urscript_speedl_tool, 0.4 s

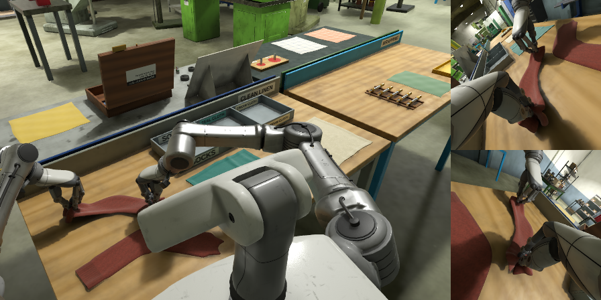R -237 707 729, -1 100 1, -93 -2 37, 0, tips 17 43 135, 26 55 136, 5 53 136, -11 51 132. L -482 704 710, 0 100 1, -83 0 -55, 0, tips 17 -41 135, 26 -53 135, 9 -54 136, -11 -52 132. Base. Camera 755, -1 58 82, 100 1 0

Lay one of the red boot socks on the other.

speedl(in_tool([0.002, -0.036, -0.070, 0.03, 0.00, -0.05]), a=5) # right
rq_move(255) # right
set_thumb([0.000, 0.000, 0.000]) # right
set_index([0.000, 0.000, 0.000]) # right
set_middle([0.000, 0.000, 0.000]) # right
set_ring([0.000, 0.000, 0.000]) # right
speedl(in_tool([0.044, -0.017, -0.073, -0.01, 0.02, -0.09]), a=5) # left
rq_move(255) # left
set_thumb([0.000, 0.000, 0.000]) # left
set_index([0.000, 0.000, 0.000]) # left
set_middle([0.000, 0.000, 0.000]) # left
set_ring([0.000, 0.000, 0.000]) # left
set_base([0.000, 0.000, 0.000])
